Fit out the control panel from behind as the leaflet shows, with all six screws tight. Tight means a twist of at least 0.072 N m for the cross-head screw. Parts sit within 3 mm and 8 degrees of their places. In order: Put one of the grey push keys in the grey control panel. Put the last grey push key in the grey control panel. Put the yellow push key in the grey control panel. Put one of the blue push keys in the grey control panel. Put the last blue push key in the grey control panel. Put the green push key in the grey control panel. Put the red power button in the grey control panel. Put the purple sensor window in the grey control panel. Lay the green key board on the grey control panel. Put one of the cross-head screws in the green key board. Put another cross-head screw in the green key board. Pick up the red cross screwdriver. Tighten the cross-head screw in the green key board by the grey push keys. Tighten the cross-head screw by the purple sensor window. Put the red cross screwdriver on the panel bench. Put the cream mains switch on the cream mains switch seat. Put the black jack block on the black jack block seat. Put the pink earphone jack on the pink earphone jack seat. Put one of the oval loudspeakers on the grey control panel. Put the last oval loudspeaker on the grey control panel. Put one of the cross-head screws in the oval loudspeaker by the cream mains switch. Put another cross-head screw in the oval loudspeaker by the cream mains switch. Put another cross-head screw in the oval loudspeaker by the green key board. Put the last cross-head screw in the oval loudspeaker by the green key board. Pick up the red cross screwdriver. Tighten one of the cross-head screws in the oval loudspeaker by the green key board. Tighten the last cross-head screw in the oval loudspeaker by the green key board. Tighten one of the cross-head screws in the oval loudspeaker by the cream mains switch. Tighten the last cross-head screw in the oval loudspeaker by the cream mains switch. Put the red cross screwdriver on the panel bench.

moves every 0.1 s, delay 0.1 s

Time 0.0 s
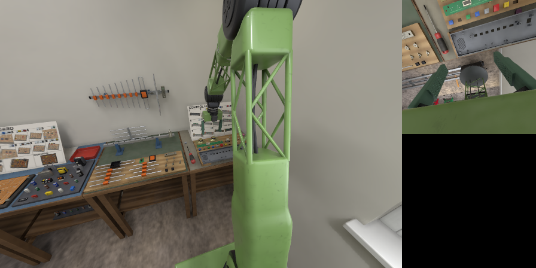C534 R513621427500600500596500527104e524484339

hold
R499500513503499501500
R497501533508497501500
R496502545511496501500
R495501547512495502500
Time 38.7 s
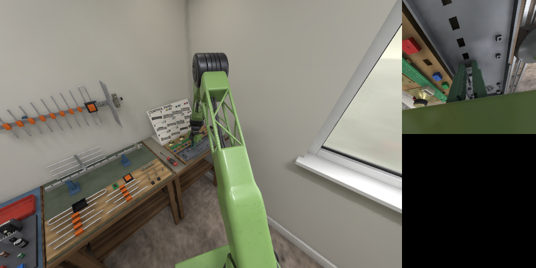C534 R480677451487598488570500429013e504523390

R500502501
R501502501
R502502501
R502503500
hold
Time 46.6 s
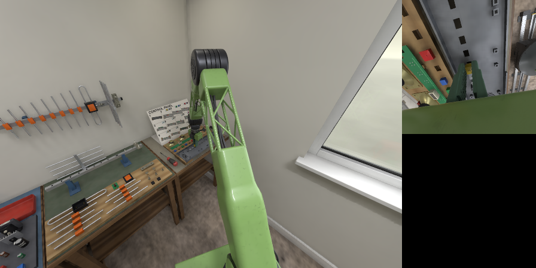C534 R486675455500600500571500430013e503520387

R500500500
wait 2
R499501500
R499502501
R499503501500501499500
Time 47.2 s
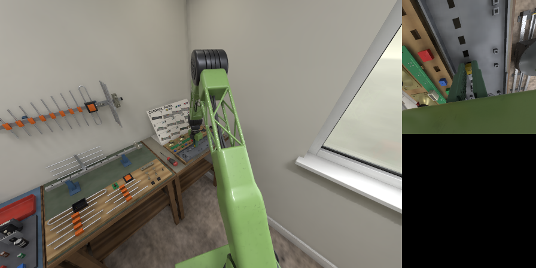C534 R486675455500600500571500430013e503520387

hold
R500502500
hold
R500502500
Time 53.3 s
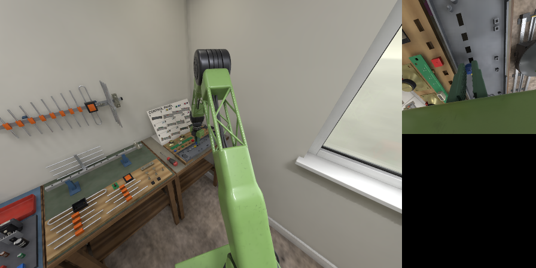C534 R490673460500600500571500429013e506521388

R502507500
hold
R500499500
hold
R500500500
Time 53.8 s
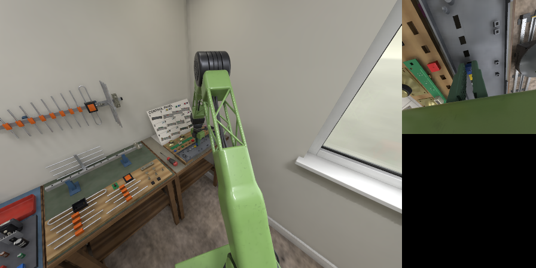C534 R490675460500600500571500429013e506522389

hold
R500501500
R500502500
R500503500
R500503500
R500502500
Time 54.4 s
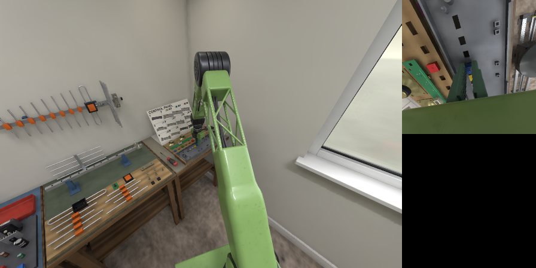C534 R490676460500600500571500429013e506522390

R500502500
R500502500
R500502500
R500502499
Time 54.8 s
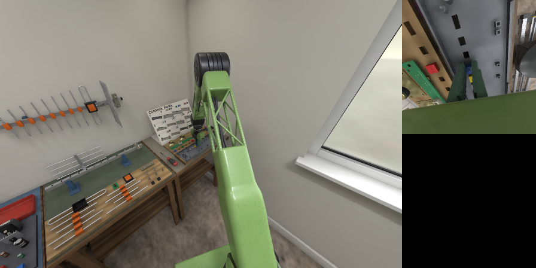C534 R490677460500600500571500429013e506523390

R500502499
R500502500
R500502500
R500502500
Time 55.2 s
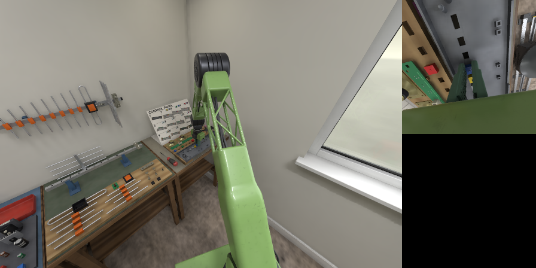C534 R490678460500600500571500429013e506523390

hold
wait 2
R500501500500500500514
R500500500500500500507
hold
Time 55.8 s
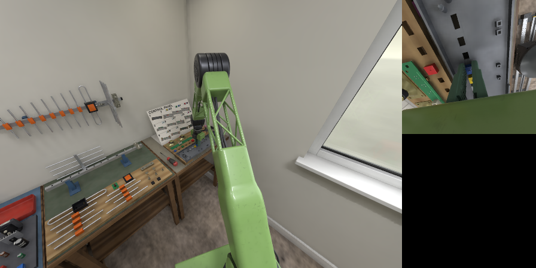C534 R490678460500600500571500429020e506523390

hold
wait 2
R500494500
R499488499
R492486496
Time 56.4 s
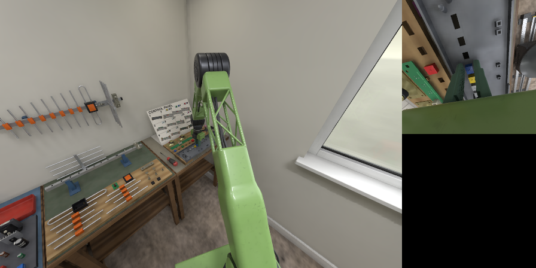C534 R490676460500600500571500429020e506522389

R483487494
R473492489
R465497485
R462499485
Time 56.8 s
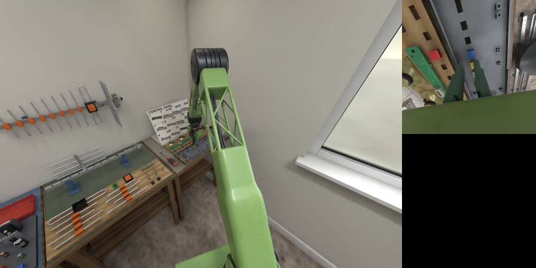C534 R481671456500600501571500429020e499519385

R463499485
R462499484
R461499484
R461499485499499501500
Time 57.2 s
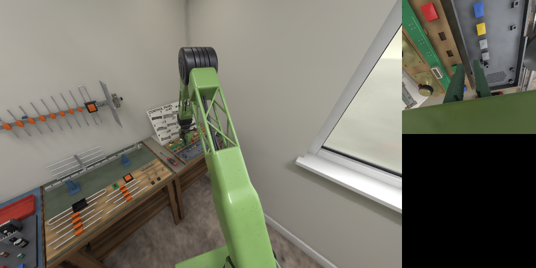C534 R466671450500600501570500429020e491518381

R463500486
R474504490
R486508494
R490511497500500500500
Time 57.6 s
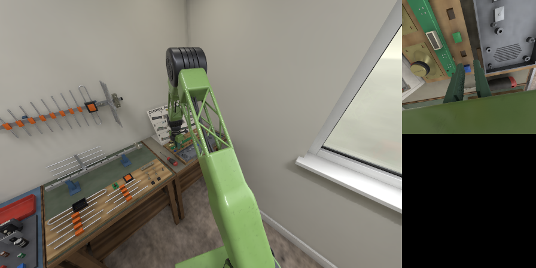C534 R451671445500600500571500430020e482519378

R490511497
R494510498
R499508500
R501506500
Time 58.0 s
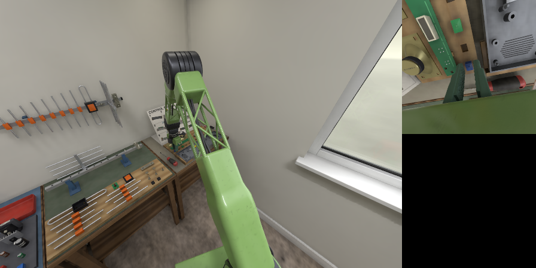C534 R447677444500600500571500430020e478522380

R500506500
R500504500
hold
hold
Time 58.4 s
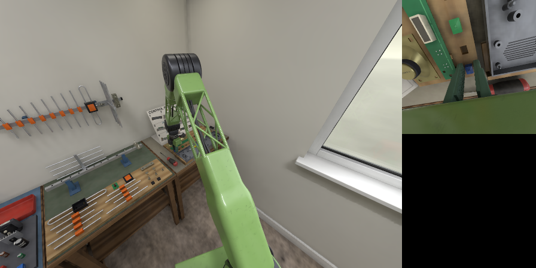C534 R447679444500600500571500430020e478523381

hold
R500500500500500500489
hold
hold
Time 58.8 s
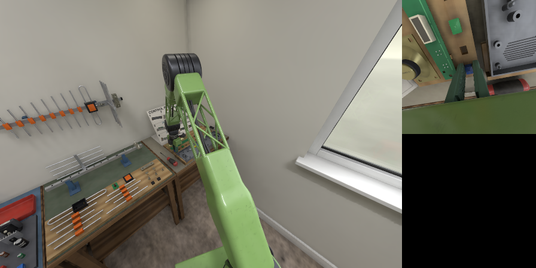C534 R447679444500600500571500430013e478523381

hold
hold
R500500500500500500495
hold
hold
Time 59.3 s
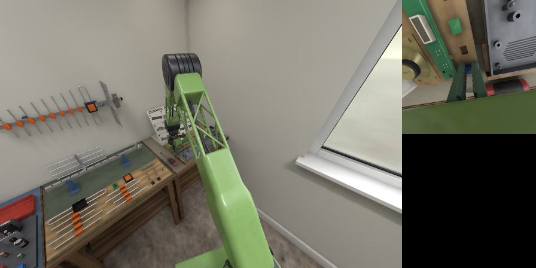C534 R447679444500600500571500430013e478523381

R500495500
R501489501
R505481502
R511478505
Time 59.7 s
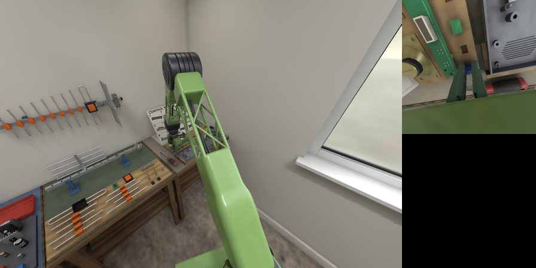C534 R448675444500600500571500430013e480520379

R525484511
R538495518
R545500521
R545499521
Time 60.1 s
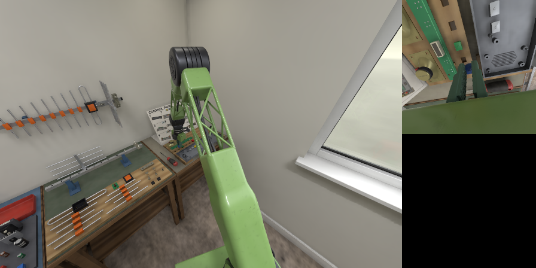C534 R461670450499600500571500430013e490518381

R545499521
R545499521
R545499521
R542500519500501499500
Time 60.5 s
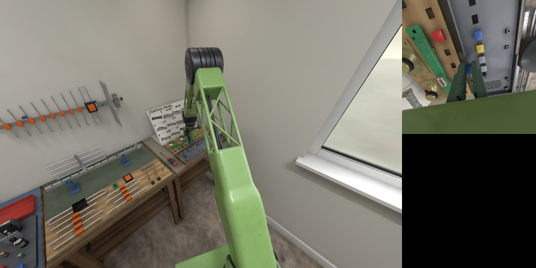C534 R481669459499600500571500430013e503519386

R529504513
R514508506
R507509503
R507508503
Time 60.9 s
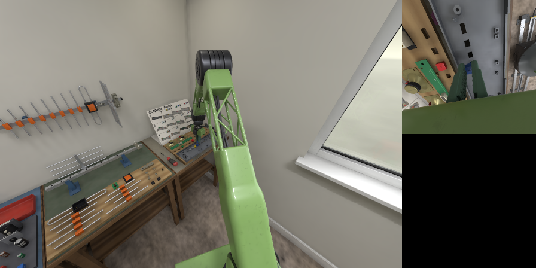C534 R492672464500600500571500429013e508522389

R507508504
R506508503
R504505502
hold
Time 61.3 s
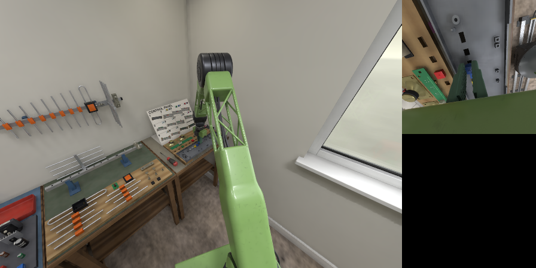C534 R495675465500600500570500429013e509524391

hold
hold
R500501499
R499502499501500500500
R499503499
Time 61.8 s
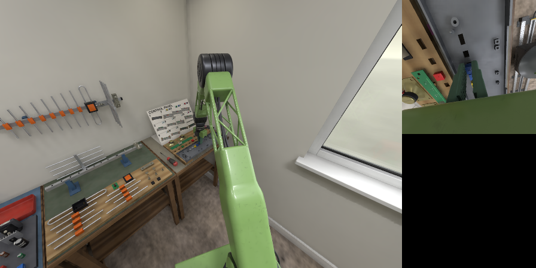C534 R495675465500600500570500429013e509524392

hold
R500502500
R500502500
R500503500
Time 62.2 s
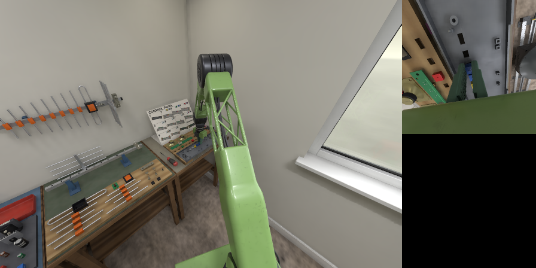C534 R495676465500600501570500429013e509524392

hold
R500503500
hold
R500502500
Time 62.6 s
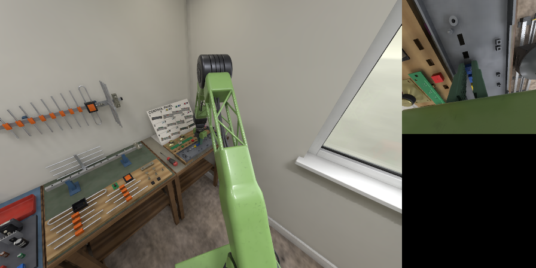C534 R495677465500600501570500429013e509525392

R500502499
hold
hold
R499501500
hold
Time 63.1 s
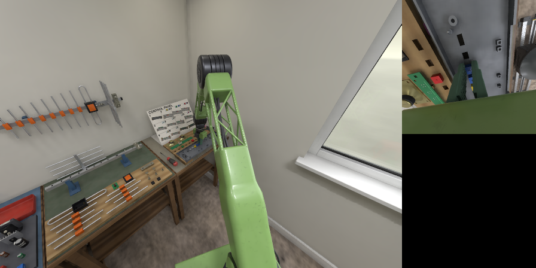C534 R495678465500600501570500429013e508525393

hold
R500500500500499501515
R500500499500499501507
R500499500500500500500
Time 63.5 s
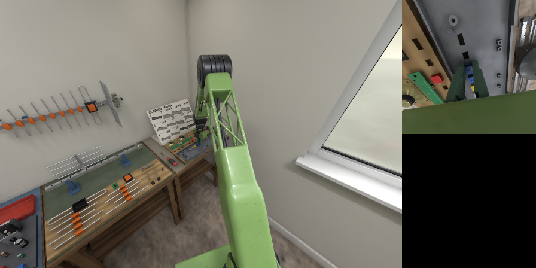C534 R495678465500600501571501430026e509525392

hold
R500500500
hold
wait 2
R500494500
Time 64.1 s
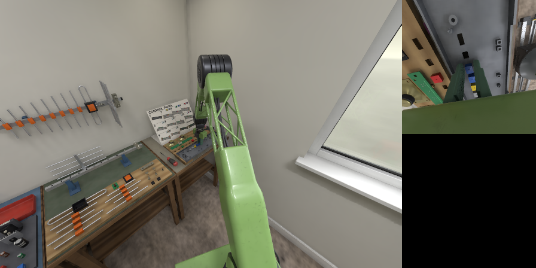C534 R495678465500600501571500430020e509525392

R499489500
R493486499
R485487497
R473490494
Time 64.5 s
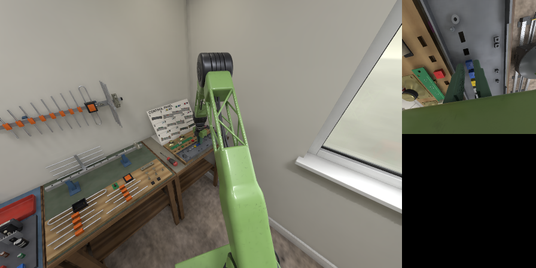C534 R493673464500600500571500430020e507522389

R463495492
R459499491
R459499490
R459499490
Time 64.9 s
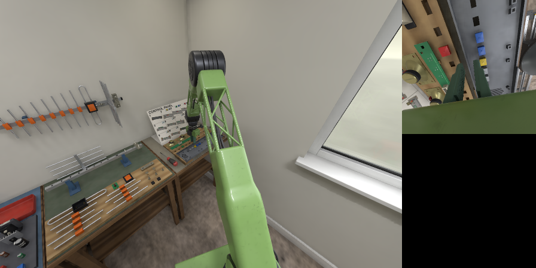C534 R477671461500600501571500430020e497521386

R461500490499500501500
R473504493
R486509497
R493511498500500500500
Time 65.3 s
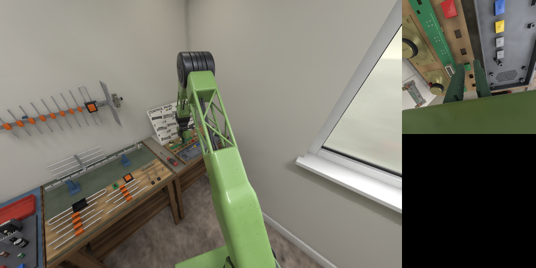C534 R462672457499600500571500430020e489523385

R493511498
R495509499
R499508500
R501506500
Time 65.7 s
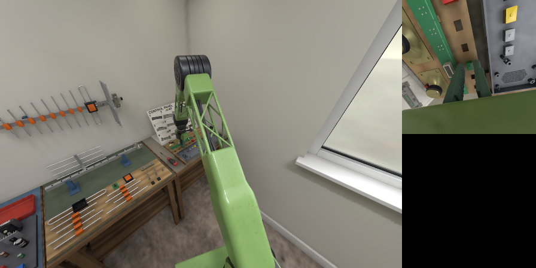C534 R460676457500600500571500430020e487525387

R500506500
R500504500
hold
hold
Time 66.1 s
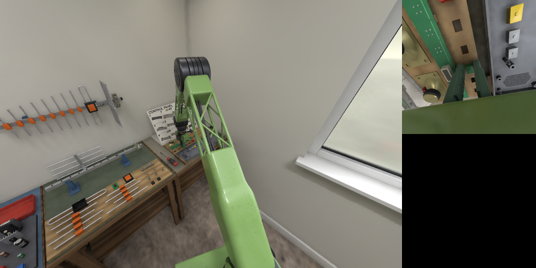C534 R460678457500600500571500430020e487526388

R500500500500500500488
hold
hold
hold
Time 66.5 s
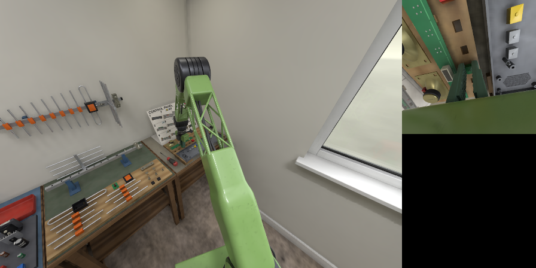C534 R460678457500600500571500430013e487526388

hold
R500500500500500500495
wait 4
R500495500
R501489500
R504481501
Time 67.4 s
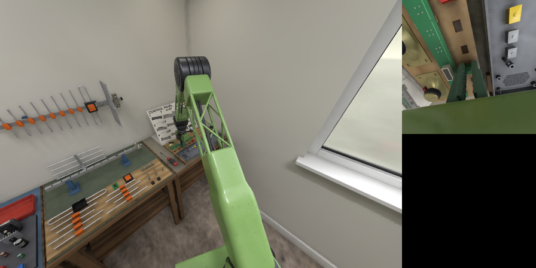C534 R460676457500600500571500430013e487525387

R509478503
R521484507
R532494511
R538499513
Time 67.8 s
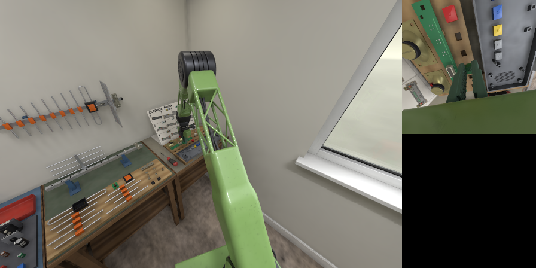C534 R469670460499600500571500430013e494521385

R538499513
R537499512
R537500512501500499500
R537500512
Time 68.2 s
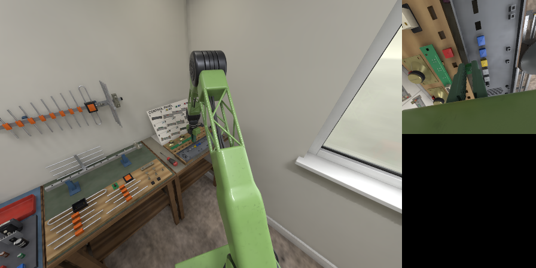C534 R486669465500600500571500430013e504521388

R534500512
R525505509
R514511504
R509513502
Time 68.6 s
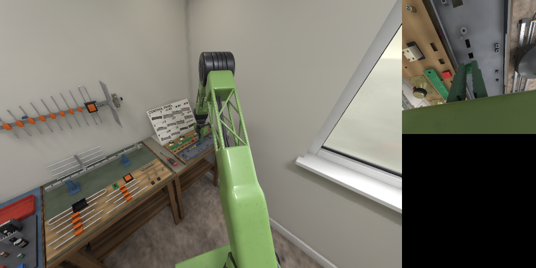C534 R497672469500600500571500430013e511523391

R507511502
R504507502
R502503501
hold
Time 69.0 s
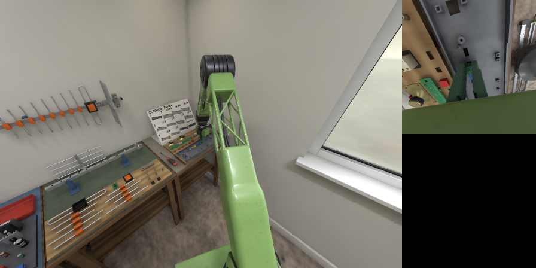C534 R499675470500600501571500430013e512525393

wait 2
R500501500
R499502500
R499503499499501500500
R500502499
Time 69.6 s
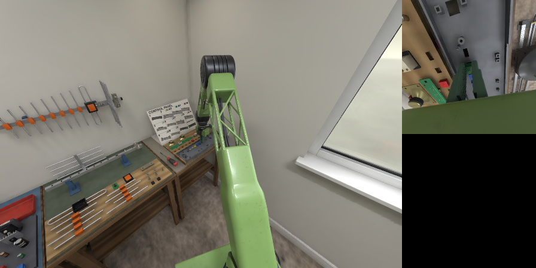C534 R499675469500600500571500429013e512526394

R501502500
R500502500
R500502500
R500502500
